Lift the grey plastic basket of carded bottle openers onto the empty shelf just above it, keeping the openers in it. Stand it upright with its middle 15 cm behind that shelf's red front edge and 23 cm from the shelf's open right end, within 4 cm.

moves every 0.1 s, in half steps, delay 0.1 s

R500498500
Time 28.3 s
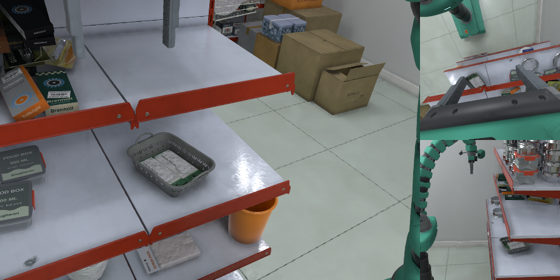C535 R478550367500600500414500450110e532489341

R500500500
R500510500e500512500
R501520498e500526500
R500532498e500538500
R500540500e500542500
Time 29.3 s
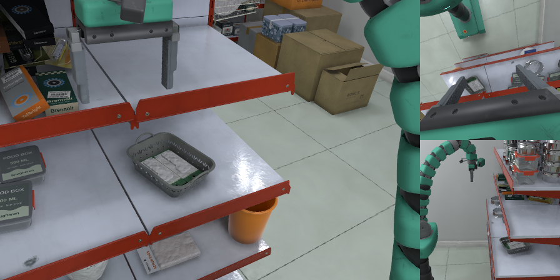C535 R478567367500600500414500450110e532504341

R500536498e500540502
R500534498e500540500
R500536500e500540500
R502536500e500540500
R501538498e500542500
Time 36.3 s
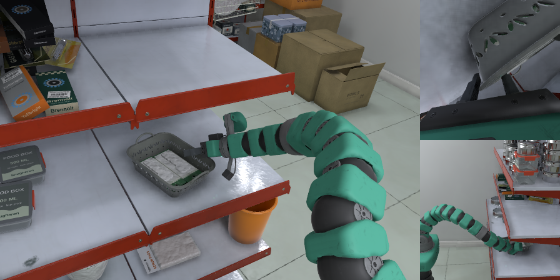C535 R502682488423552538439459432044e572610420

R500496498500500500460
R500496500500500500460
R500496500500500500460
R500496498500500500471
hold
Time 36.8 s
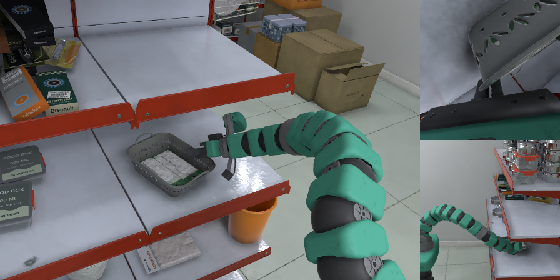C535 R501682488423552538439459432007e572610420

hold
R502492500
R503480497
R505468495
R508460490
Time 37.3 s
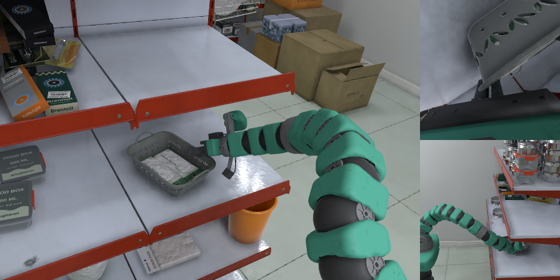C535 R502679488424552538439460432007e574607420

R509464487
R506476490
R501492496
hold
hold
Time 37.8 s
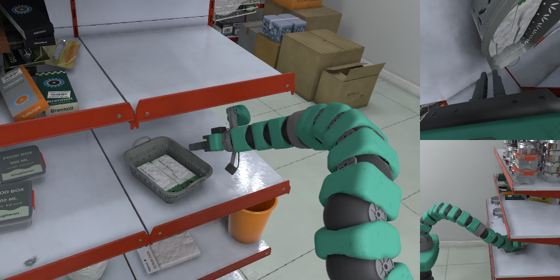C535 R503674486424552538439460432013e576603418

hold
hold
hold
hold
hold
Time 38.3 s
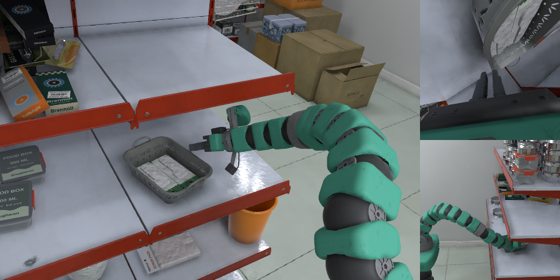C535 R503674486423552538439459432012e576603419

hold
R499490496500502500540
R498486492500504500540
R497494488500504500540
R497508486500504500540
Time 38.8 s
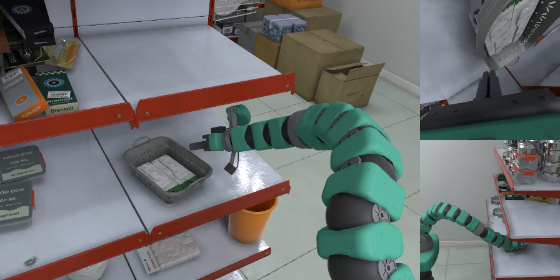C535 R503673485424552539438459433019e577602418

R495516487500504500510
R493520489
R494522491
R492518492
R494514493e495508503
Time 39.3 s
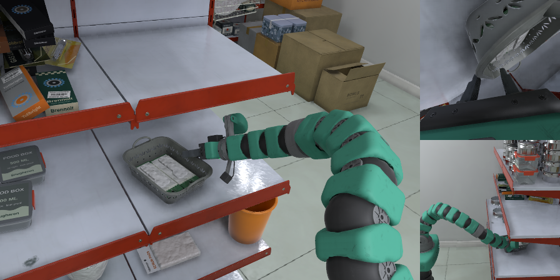C535 R501679482425552541436459435044e577606416

R494512493e493508506
R497506497e496506501
R500500498e499500502
R501498498
R500496498500500500460
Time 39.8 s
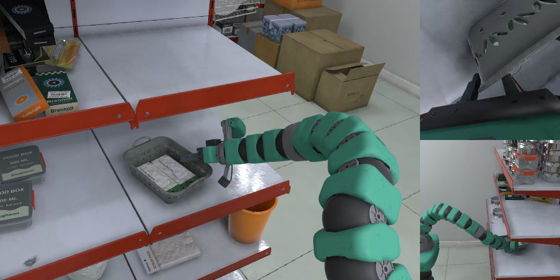C535 R500682481425552541436459435044e575608416

R500494498500500500460
R500496498500500500460
R500496498500500500477
hold
hold
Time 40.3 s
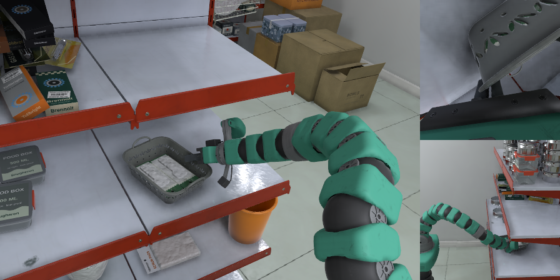C535 R500682481425552541436460435007e575608416

R502492500
R501478498
R503462495
R505450488
R509448487
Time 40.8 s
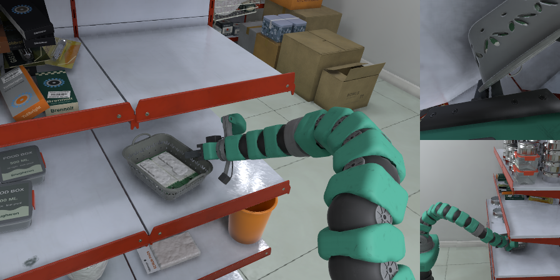C535 R500677480426553541436460435007e576605416

R508464492
hold
R500496500
hold
hold
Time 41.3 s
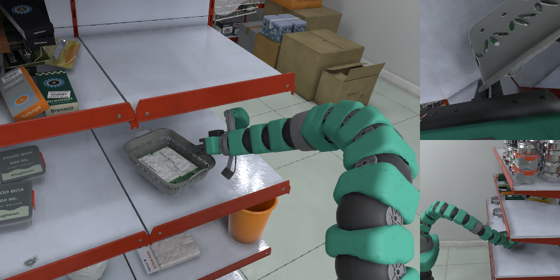C535 R501672479425552541436460435007e579599414

hold
R514482482
R528468464
R537458451
R539458449499500502500
R547456441499502502500
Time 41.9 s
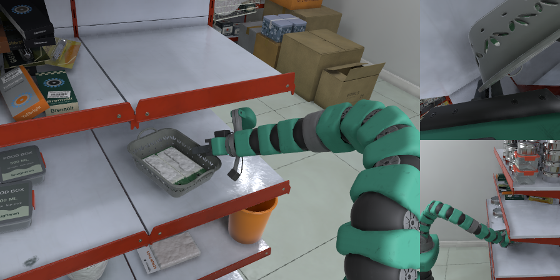C535 R506667473426552542435461435007e587595409

R554454437499504502500
R560452429497504503500
R562452426497506503500
R562454428496508501500
R561450431496508501500
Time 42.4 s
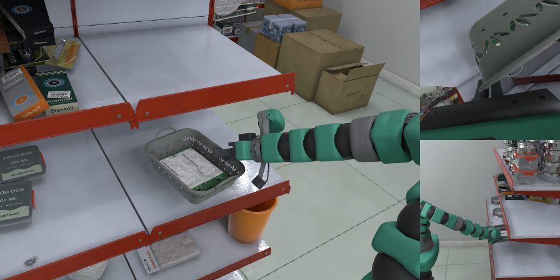C535 R522656455428552547431461439007e608589392

R561446431496510501500
R563438432497512503500
R561430441497510503500
R560422452498510500500
R553412466500510500500e467398403
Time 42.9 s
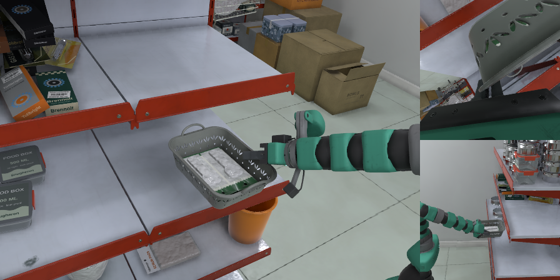C535 R539640436434552554425459447007e621574367

R546402478499508502500
R539396498499508502500
R535392510500506502500
R528392513
R523390519
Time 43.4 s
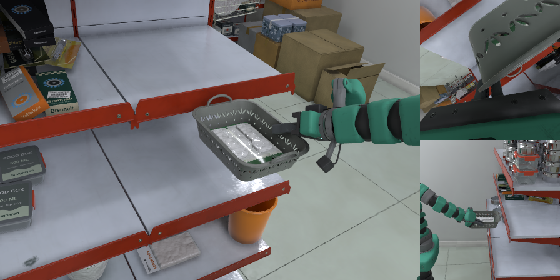C535 R551615432438553558421459454007e606547344

R509398537e451458500
R496410557
R477438578
R465464591
R456482596503502503500
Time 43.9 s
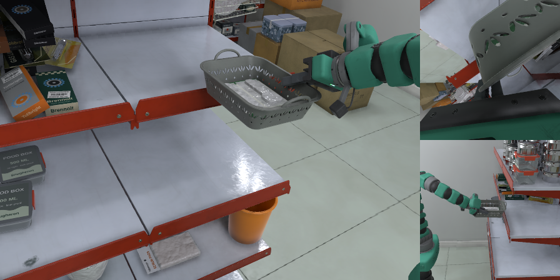C535 R551591445439553558421460454007e591537349

R452490597
R447494592
R448496589e463524582
R449496591
R451496591
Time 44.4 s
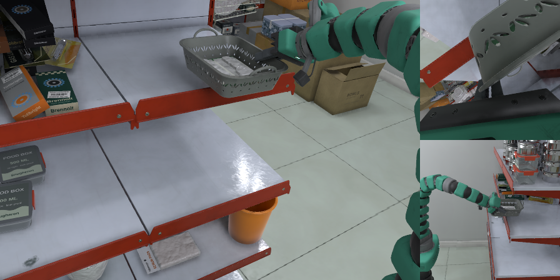C535 R537590471439554558421460454007e581541373

R453496584
R458494577
R460500570
R465508558
R474518544
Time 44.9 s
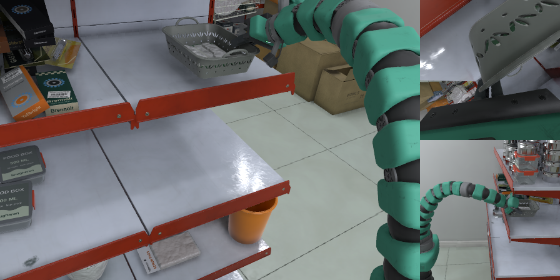C535 R525591494439554559421460454007e573551395

R483532529
R489532515
R495528505
R498522500
R498518499
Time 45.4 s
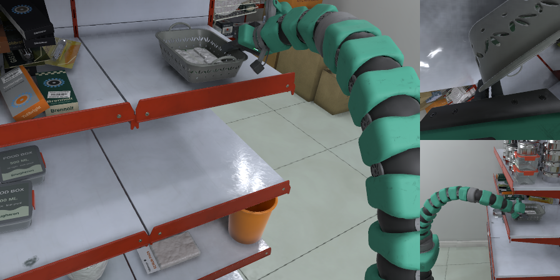C535 R520600501439552560421460454007e571558403

hold
hold
hold
hold
R501496498500500500537
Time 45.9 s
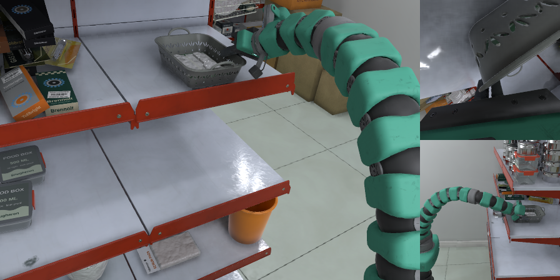C535 R520603502439552559421460454007e571558404

hold
hold
R500498500
R501496498
R516484483
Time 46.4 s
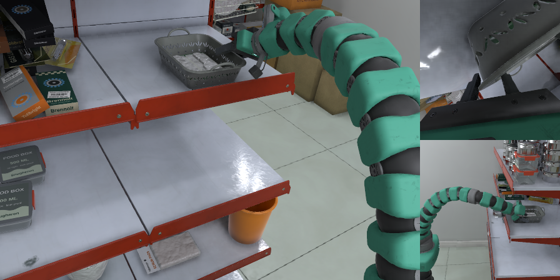C535 R520603501439552559421460454044e571558403

R531470467
R540462455
R546460445
R552462435e525460436
R554458428e523458430
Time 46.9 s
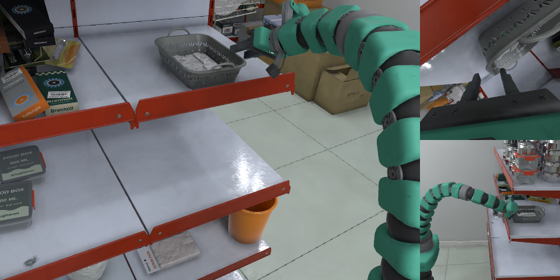C535 R530596491438551560421459454044e577551394

R554464428
R551468431
R542478438
R534482448
R519488470
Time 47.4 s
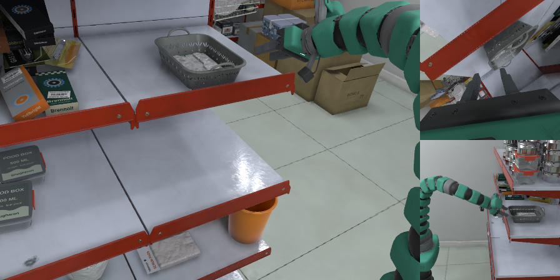C535 R544588472439551560421459454044e585542375

hold
hold
hold
hold
hold
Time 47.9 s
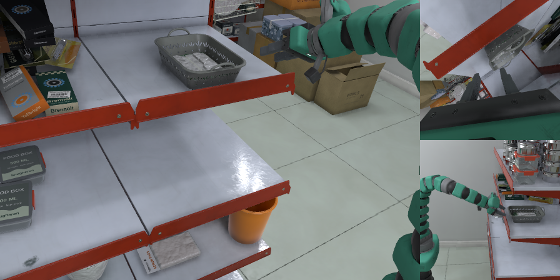C535 R545587470439552559421460454044e586540372

hold
hold
hold
hold
hold
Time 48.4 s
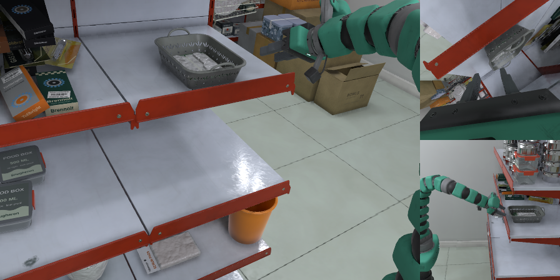C535 R545587470439552559421460454044e586540372

hold
hold
hold
hold
hold
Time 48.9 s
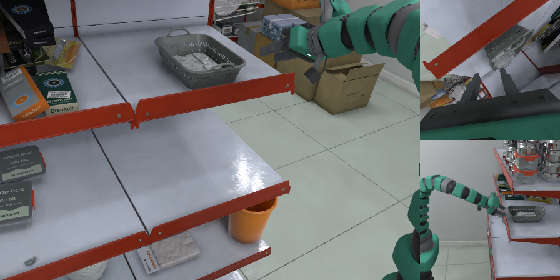C535 R545587470439552559421460454044e586540372

done
